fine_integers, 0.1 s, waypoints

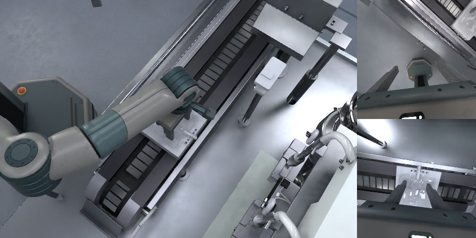R 699 -381 141, 0 0 -100, -71 -71 0, 69. L 523 -8 348, 0 0 -100, 0 -100 0, 128. Camera 646 -701 1053, 6 35 -93, 99 -15 1
69872,-38062,14090,28997,-12019,40,6861,52254,-759,34781,-31396,-14,40,12800

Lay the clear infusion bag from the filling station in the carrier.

69530,-37874,14090,29081,-12048,51,6861,52231,-773,34761,-31406,-14,22,12800
